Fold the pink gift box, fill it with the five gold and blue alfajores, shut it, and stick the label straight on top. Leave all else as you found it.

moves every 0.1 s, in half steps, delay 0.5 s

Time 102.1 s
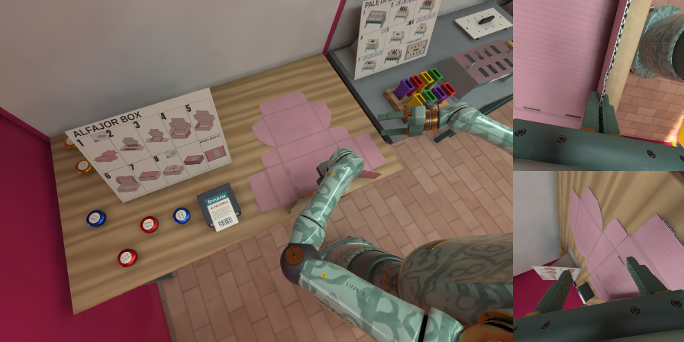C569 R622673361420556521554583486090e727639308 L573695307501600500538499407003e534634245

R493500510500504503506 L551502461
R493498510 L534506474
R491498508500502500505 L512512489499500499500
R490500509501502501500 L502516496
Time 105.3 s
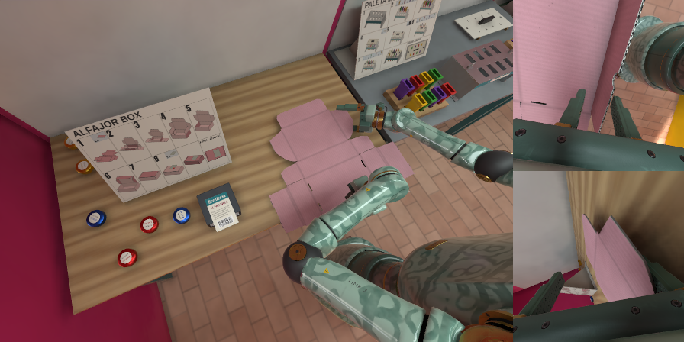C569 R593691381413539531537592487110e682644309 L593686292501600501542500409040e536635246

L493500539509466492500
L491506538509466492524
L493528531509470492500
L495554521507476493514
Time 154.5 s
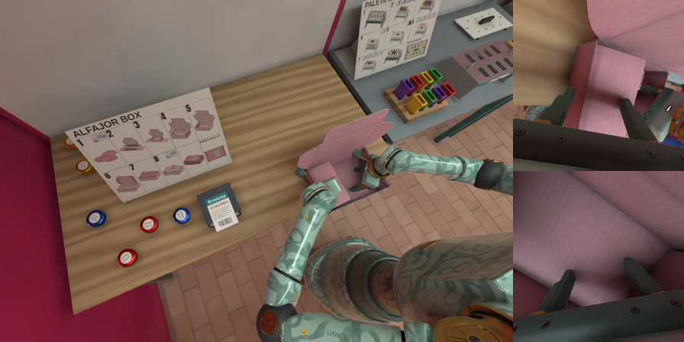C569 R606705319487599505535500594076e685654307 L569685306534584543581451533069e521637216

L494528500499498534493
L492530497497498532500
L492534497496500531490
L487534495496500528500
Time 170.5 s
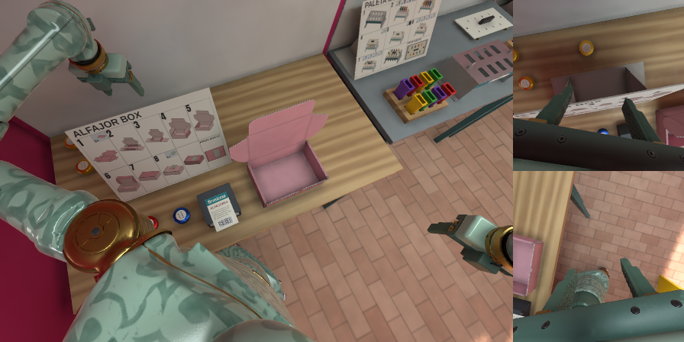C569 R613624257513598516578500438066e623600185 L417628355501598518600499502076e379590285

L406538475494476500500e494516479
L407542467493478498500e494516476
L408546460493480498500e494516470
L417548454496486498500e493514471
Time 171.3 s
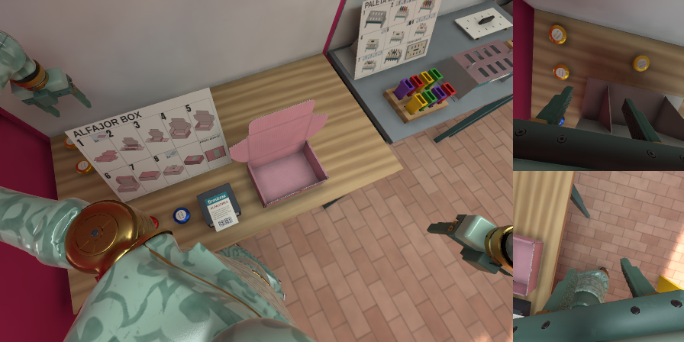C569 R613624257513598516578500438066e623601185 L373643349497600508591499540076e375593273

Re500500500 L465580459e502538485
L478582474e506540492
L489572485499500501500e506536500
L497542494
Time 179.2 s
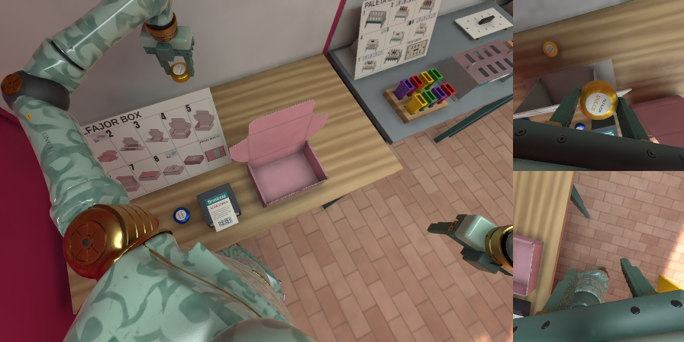C569 R613624257513598516578500438066e623600185 L459624370501600505600500494055e407588320

L595488450501496499500
L594494446501496499500
L593502444501494499500
L591512443501494499500
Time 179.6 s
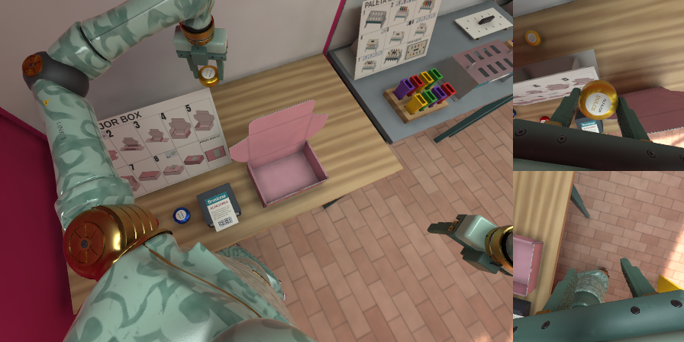C569 R613624257513598516578500438066e623600185 L480619362500600506600500495055e418583326

L589522445501494499500
L584534447504492499500
L580544448504490499500
L577554451504490499500
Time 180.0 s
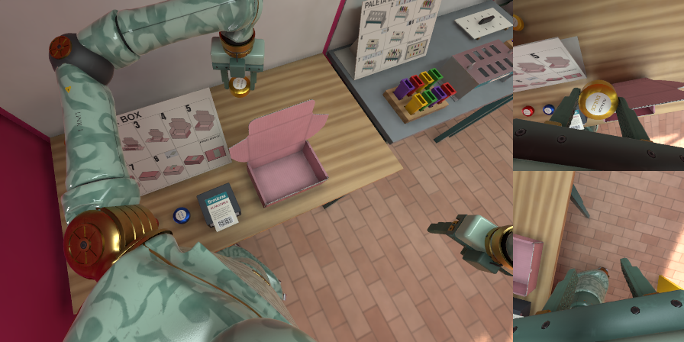C569 R613624257513598516578500438066e623600185 L501617351500600508600500498055e432577330

L574562456503488497500
L571570459503488497500
L565578464504488499500
L558584468504488499500
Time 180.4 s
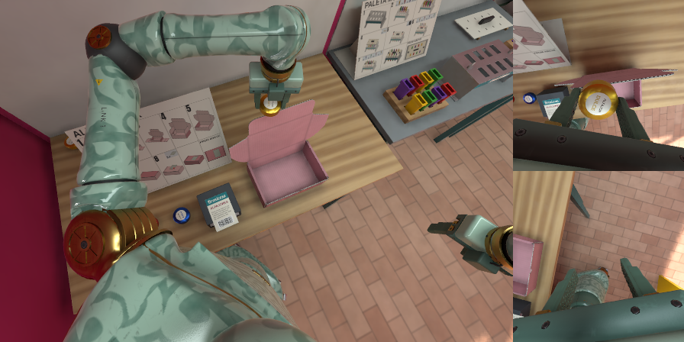C569 R613624257513598516578500438066e623600185 L520622339499600510600501504055e449574331

L551590472504488499500e561554490
L541596476504488499500e553564489
L533602480504490499500e543564488
L527604486504492499500
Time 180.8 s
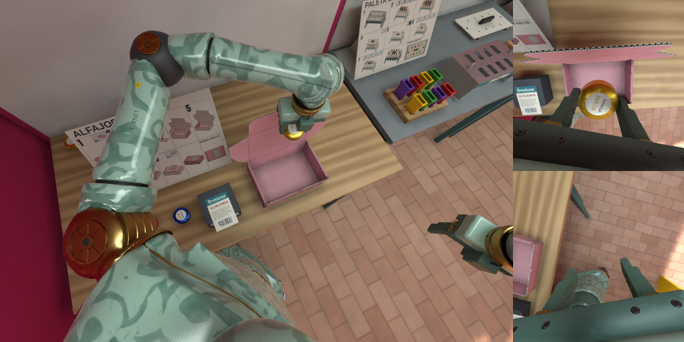C569 R613624257513598516578500438066e623600185 L536635329498599512599500513055e466578331

L519600491503494500500
L510592496501496499500
L506566500
L500530503501500499500
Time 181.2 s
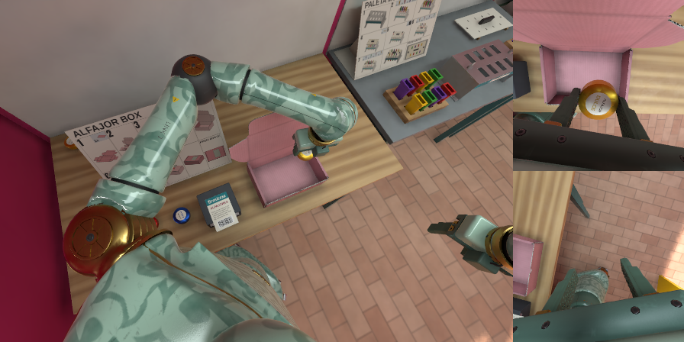C569 R613624257513598516578500438066e623600185 L548654323496599515598501522055e480588328

hold
hold
hold
L507530496
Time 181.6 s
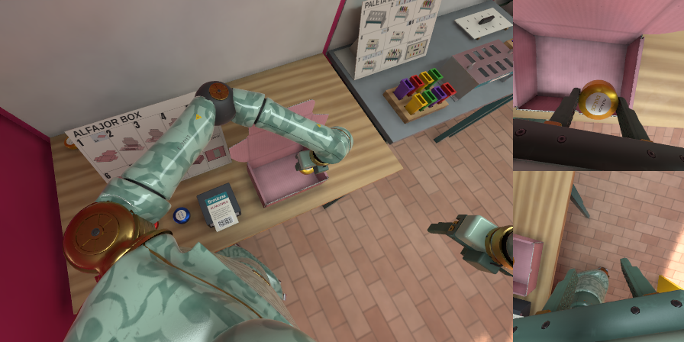C569 R613624257513598516578500438066e623600185 L552675320495599516596500527055e487601325

L516560491
L517570489500498500500
L514566492
L509562492
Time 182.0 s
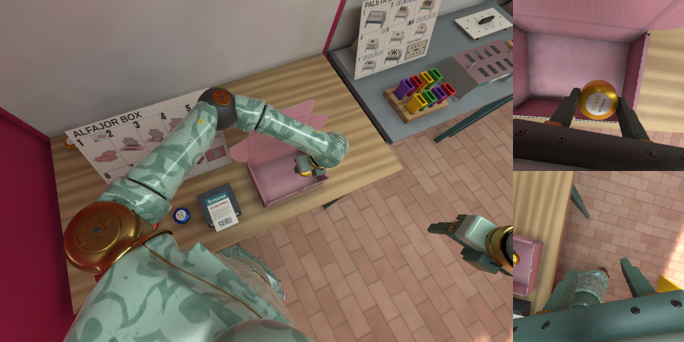C569 R613624257513598516578500438066e623600185 L553679321496598517596500527055e487604325

L505554493
L502540496
L500528500
hold
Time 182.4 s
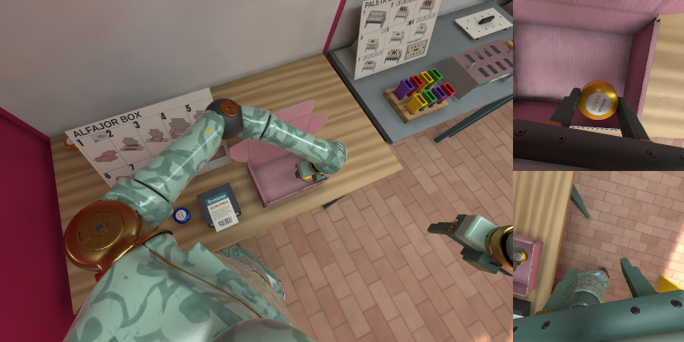C569 R613624257513598516578500438066e623600185 L555689319495598516596500528055e491610321

L500504500501500499514
L500500500500500500511
L499500499500500500500
hold
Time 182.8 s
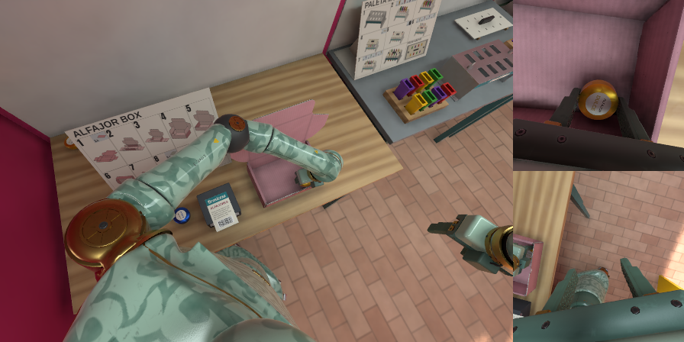C569 R613624257513598516578500438066e623600185 L557701318495598517596500528055e494618317

hold
hold
L497458503
L494418505
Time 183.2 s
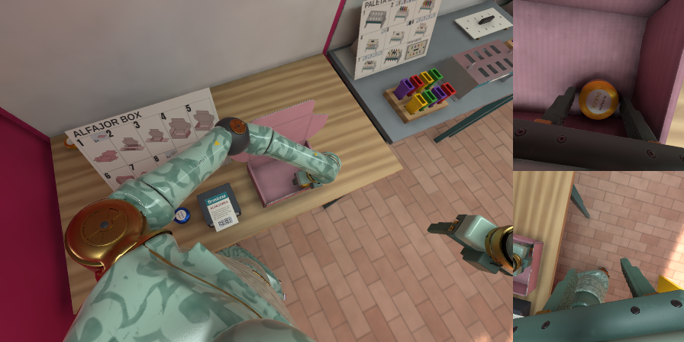C569 R613624257513598516578500438066e623600185 L557703318495598517596500528066e494619316

L490398509
L483396511500500500510
L475392512
L470390514500500503500
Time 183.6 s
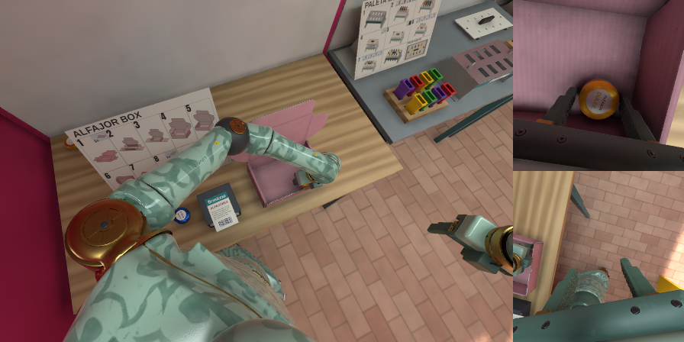C569 R613624257513598516578500438066e623600185 L557702318495598517596500528066e494619317

L467392517
L461392520
L458396522
L455398525501500501500
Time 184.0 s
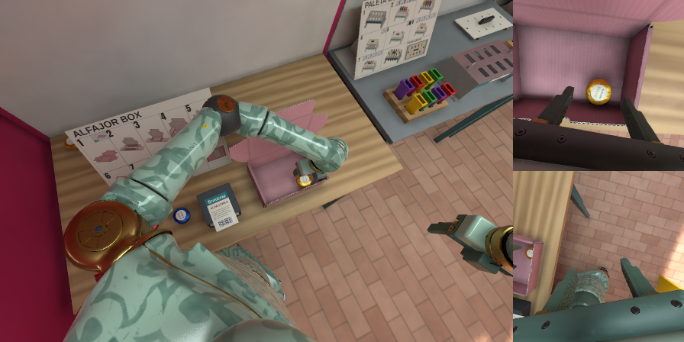C569 R613624257513598516578500438066e623600185 L554681320496598517596499528076e489607323

L451402526
L447406528
L439408534500502503500
L433414543
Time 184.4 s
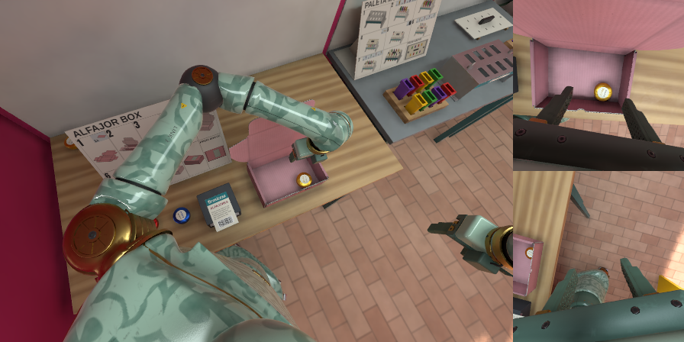C569 R613624257513598516578500438066e623600185 L547658324496598518596499527076e481592328

L427422548
L423436549500502500500
L417450552
L411460557501502501500
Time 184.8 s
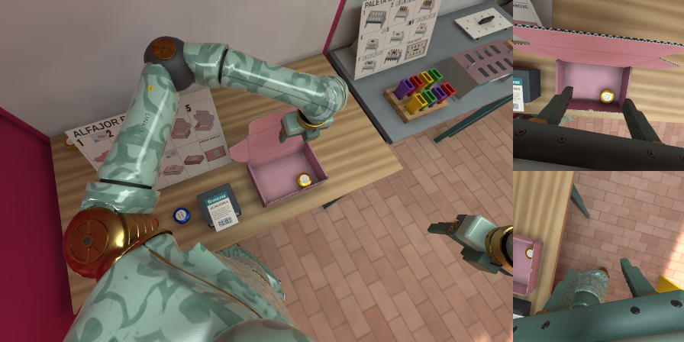C569 R613624257513598516578500438066e623600185 L536637330496598518596499527076e469579331

L407474559
L404488558
L400504557500502503500
L396514555
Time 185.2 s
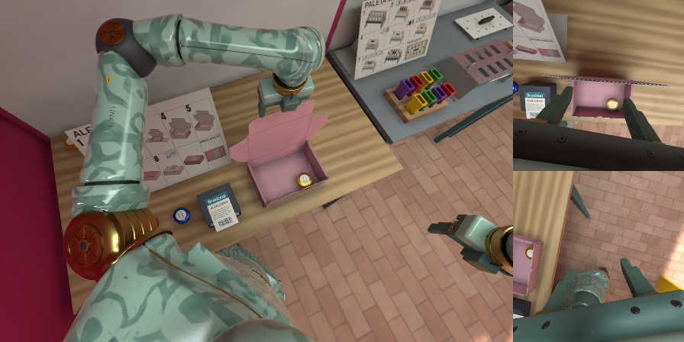C569 R613624257513598516578500438066e623600185 L521622340496598519597499525076e453572331

L399518553500502500500
L400520551
L405522547
L406524543501500501500
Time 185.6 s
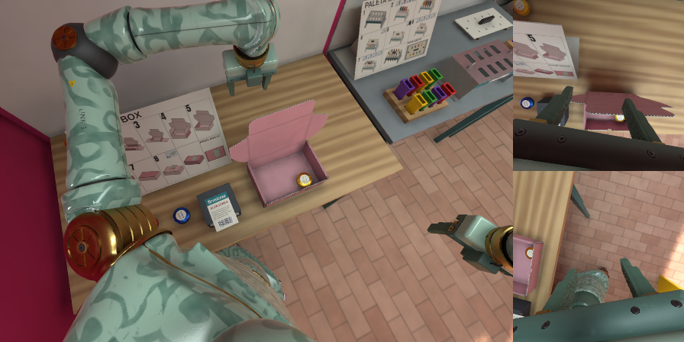C569 R613624257513598516578500438066e623600185 L501618353496598519597499524076e435573329

L404526540501502501500
L401530537
L397530533
L396528528
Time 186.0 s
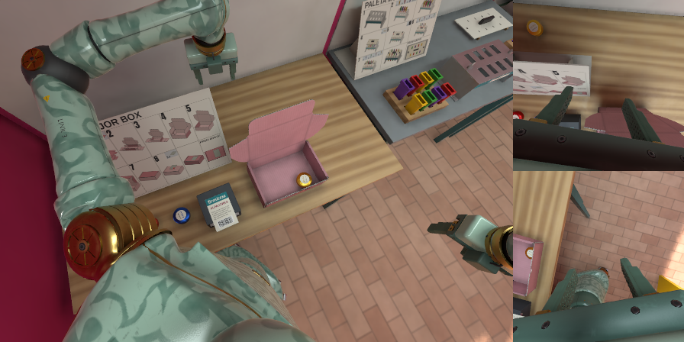C569 R613624257513598516578500438066e623600185 L479622364497598519597499523076e418581325

L396526526
L394524521
L395522516500500500500
L392522513
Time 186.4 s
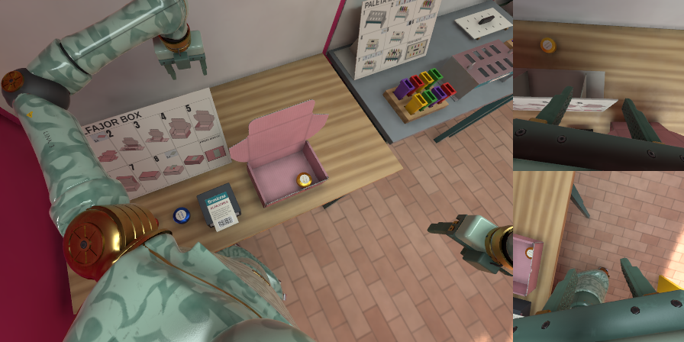C569 R613624257513598516578500438066e623600185 L459628373497598519598499522076e406587319

L392520510
L394518506
L392520501501498501500
L391520497
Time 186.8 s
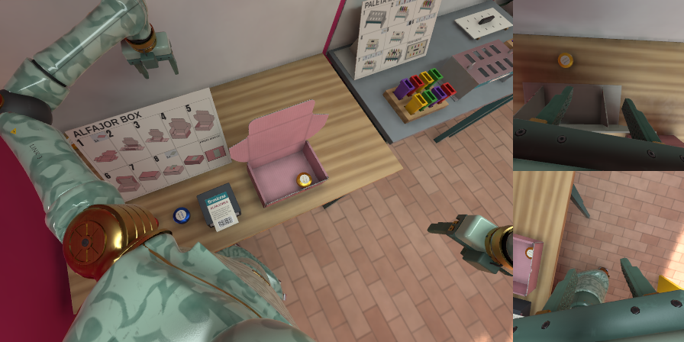C569 R613624257513598516578500438066e623600185 L436634378497598519598499522076e396592311

L391520491501496501500e480516467
L394518489501496501500e483518470
L395518483503494503500e483516467
L393518476504494502500e481516468
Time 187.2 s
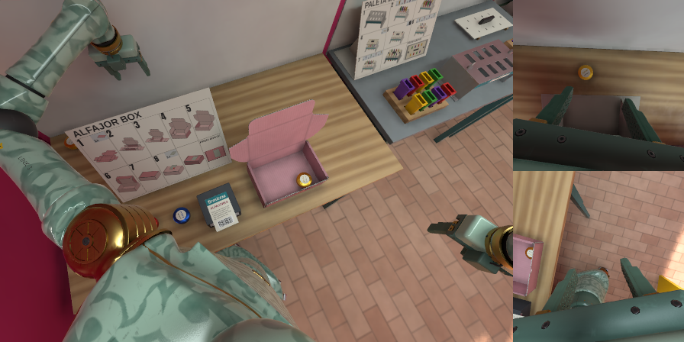C569 R613624257513598516578500438066e623600185 L413639380497598519598499521076e389595304

L392520469504492502500e482518462
L394524462506492503500e480518461
L401526458508490503500e479520451
L409526451510488505500e481528447
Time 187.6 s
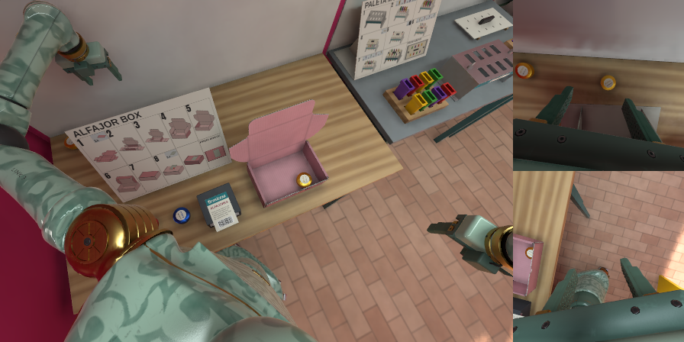C569 R613624257513598516578500438066e624600185 L389643378496598519597499524076e385598297

L415530443510484505500
L423538435513484505500
L429550429514482506500
L438560430514482506500e493546425
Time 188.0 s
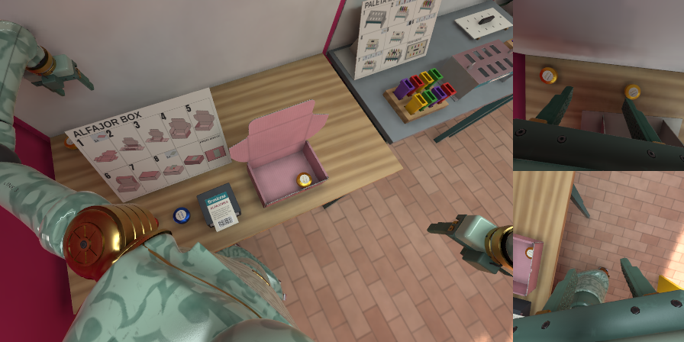C569 R613624257513598516578500438066e623600185 L367648371494597522596500529076e381602289

L449572441511484506500e504554439
L459582456510486505500
L470582479507490505500
L478574496504494504500
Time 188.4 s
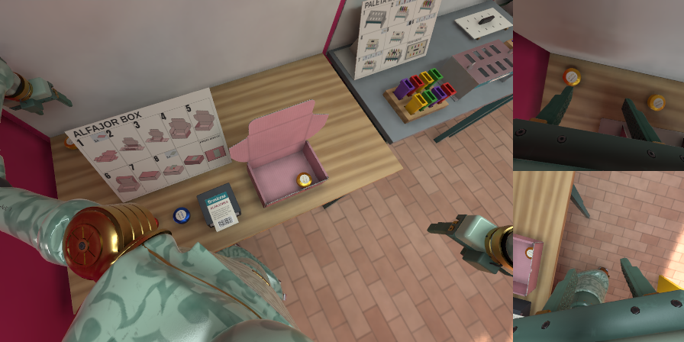C569 R613624257513598516578500438066e623600185 L349656359488595529592499540076e377607276

L489546502
hold
hold
hold
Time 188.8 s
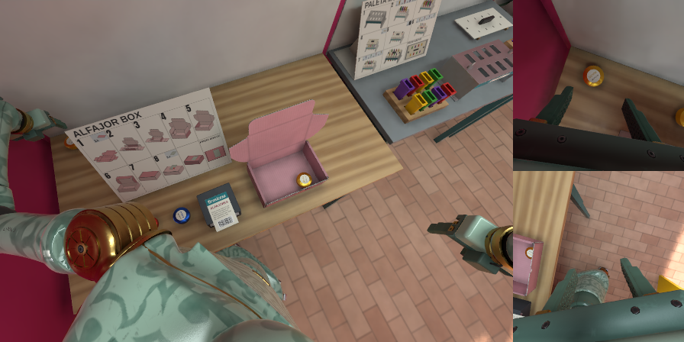C569 R613624257513598516578500438066e623600185 L338672347481592535587499550076e377618262

L494540517
L487580533e523534560
L483590540e532538579
L483580538
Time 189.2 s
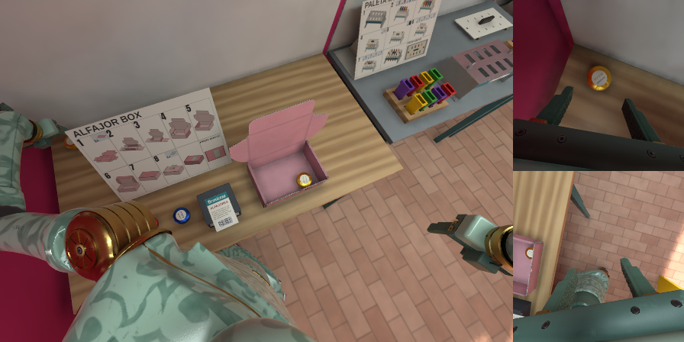C569 R613624257513598516578500438066e623600185 L336680348479591536586500551076e379622263

L488562525
L491542514
L494522505
hold
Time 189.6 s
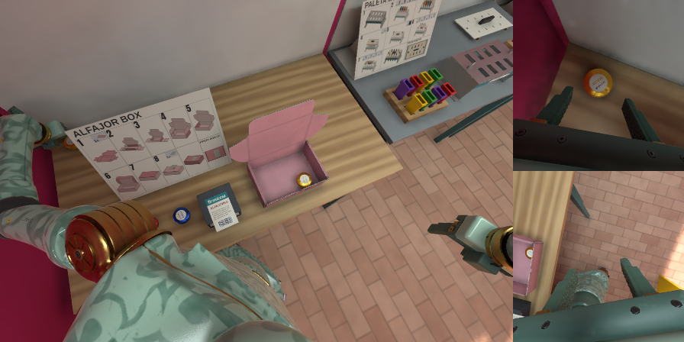C569 R613624257513598516578500438066e623600185 L334691352479591535586500551076e381625269

hold
hold
hold
L499500501500500500496
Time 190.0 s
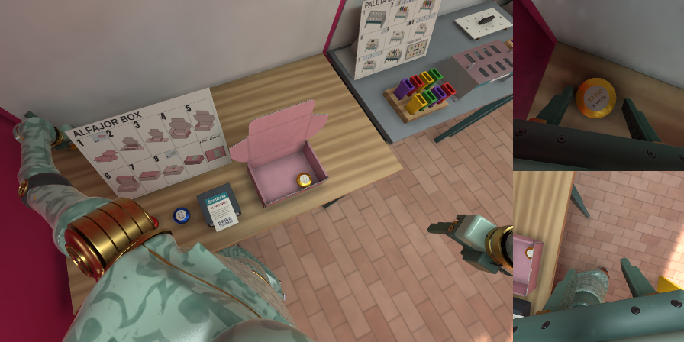C569 R613624257513598516578500438066e623600185 L332703357479591536586500551076e388630284

hold
L500498500501500499496
hold
L501500499500500500496
L500500500
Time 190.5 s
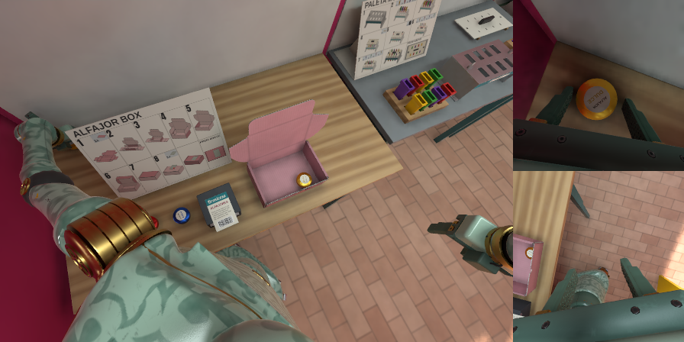C569 R613624257513598516578500438066e623600185 L332704357479591536586500551076e389630286

L500500500500498500496
L500498500
L499498499500500500496
hold
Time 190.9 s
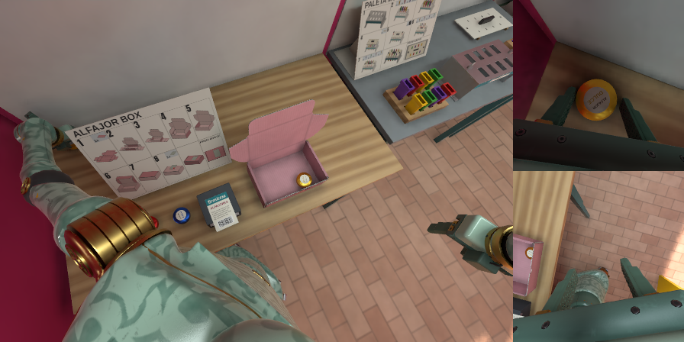C569 R613624257513598516578500438066e623600185 L332704357479591536586499551068e389630286

L500500500500500500496
hold
L500498500500500500496
hold
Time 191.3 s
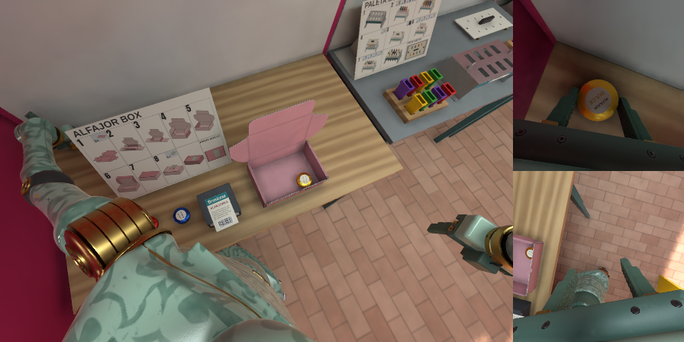C569 R613624257513598516578500438066e623600185 L332704357479591536585499552060e389630286

L500500500500500500506
hold
hold
L506474492
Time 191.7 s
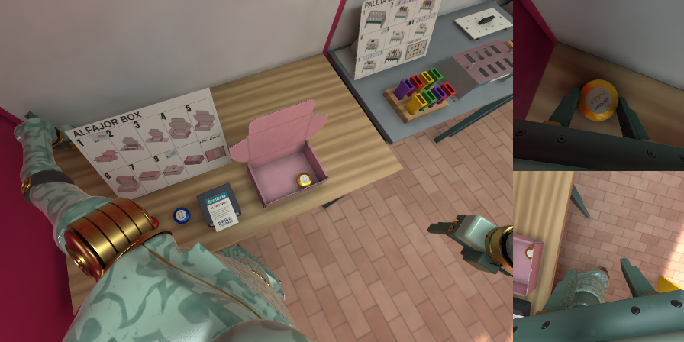C569 R613624257513598516578500438066e623600185 L332704357479591536586500552056e389630286

L512446483
L516424477499504499500
L519412477499506499500
L525402480497512497500
L530398486494518497500
L537398496494524497500e481462479
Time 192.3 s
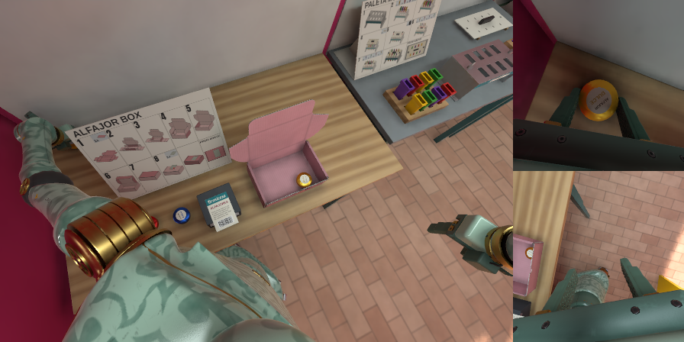C569 R613624258513598516578500438066e623600185 L332702357479591536585500552055e387630283

L544398506493530495500e486462497
L550402513490534495500e490460512
L559406516489534497500
L567410517490534498500
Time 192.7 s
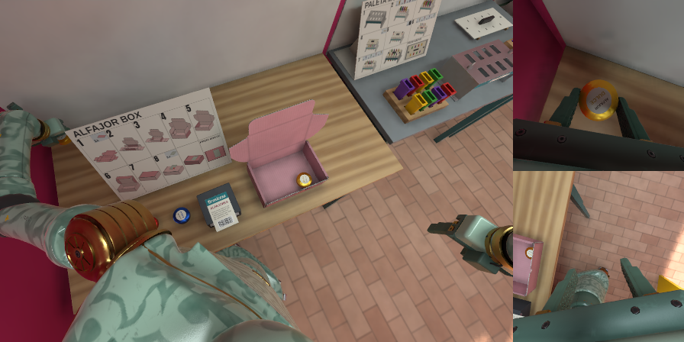C569 R613624257513598516578500438066e623600185 L336684352481591536588500548055e380623268

L576416514492532497500
L586422510493528498500
L590430506493524498500e497470514
L598440502496520498500e501476513
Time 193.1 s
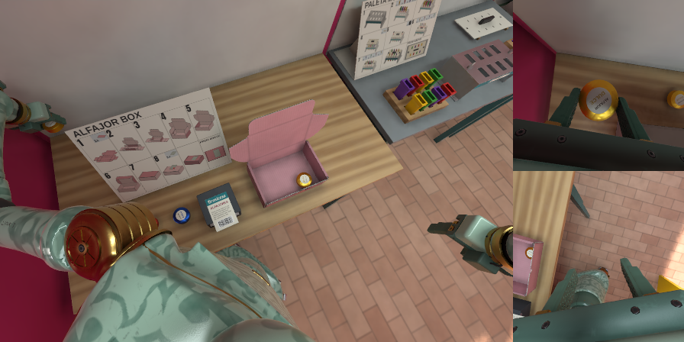C569 R613624257513598516578500438066e623600185 L345662352490594534596500529055e376614266

L603450500496516498500e500474508
L608458496496512498500e500474508
L608464493497510500500e501474513
L608466490499508499500e502474517
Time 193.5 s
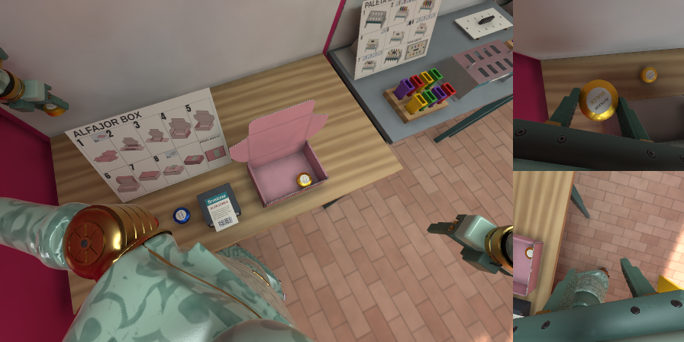C569 R613624257513598516578500438066e623600185 L361644356498595530600500507055e375605269

L609468489e505478523
L611472487499504499500e506476527
L611478487499504499500e510482537
L610482486
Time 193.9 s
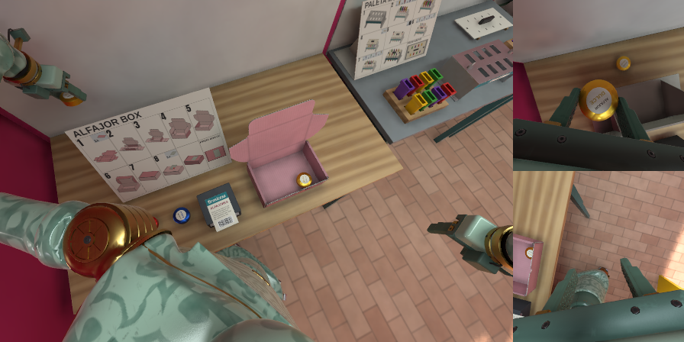C569 R613624257513598516578500438066e623600185 L382633355501596527600500495055e375599271

L607484486
L608484484499502499500
L610482483e529492566
L611480482
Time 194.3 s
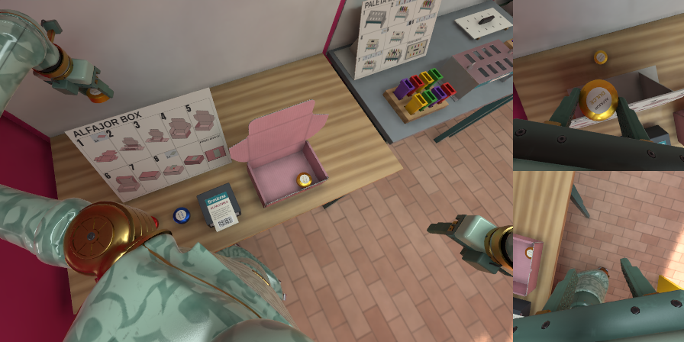C569 R613624257513598516578500438066e623600185 L405627353502596526600501491055e376594276

L608478482501502499500
L607484480
L604488477
L606490479
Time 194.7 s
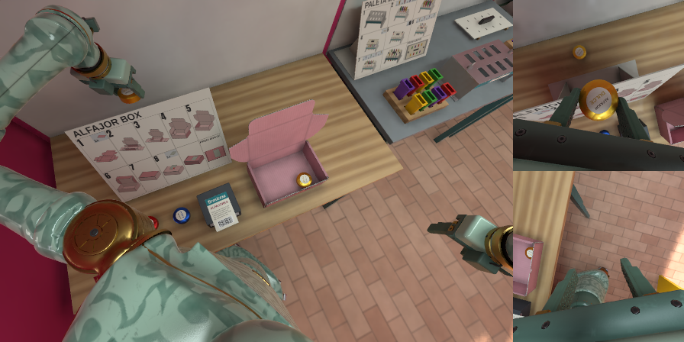C569 R613624257513598516578500438066e623600185 L428623350502596526600500490055e379590286

L607492480
L611494479
L613496478e601494568
L613500475e597478555
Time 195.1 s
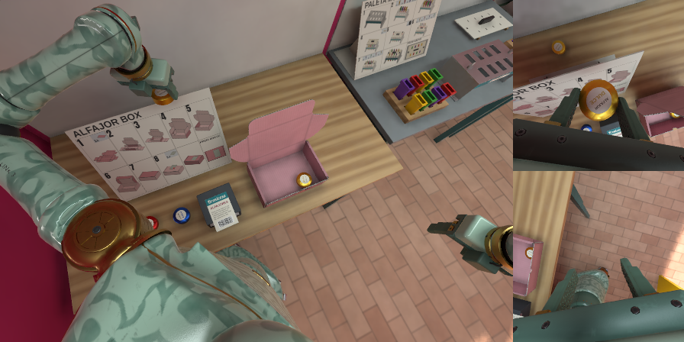C569 R613624257513598516578500438066e623600185 L452619346503596527599500489055e389589302

L609502473e596466542
L604506474e595468532
L604512477503500497500
L603524479504498496500
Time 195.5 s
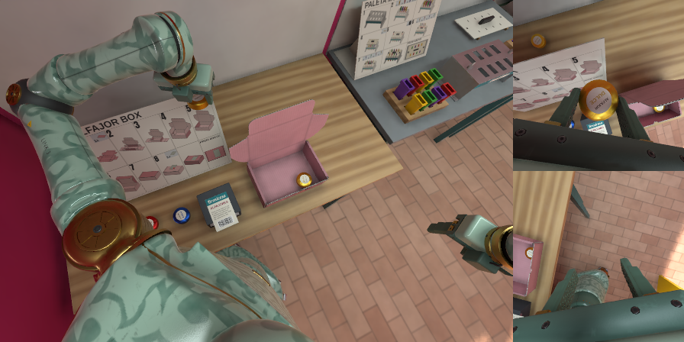C569 R613624257513598516578500438066e623600185 L475618342503596526599500489055e407592320

L600534481506498497500
L597544484506496497500
L594552487507496496500e595532502
L585566489510494496500e585548498
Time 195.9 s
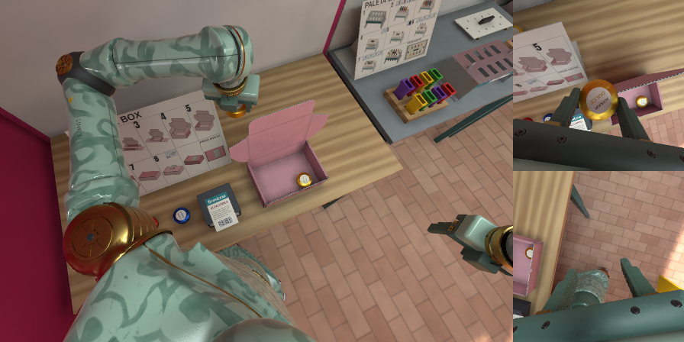C569 R613624257513598516578500438066e623600185 L499618337502596527599501489055e429586330

L574578492511494498500e577556492
L562586497511494498500e563560488
L554592502511492498500e552566485
L545598505511492498500e545572481
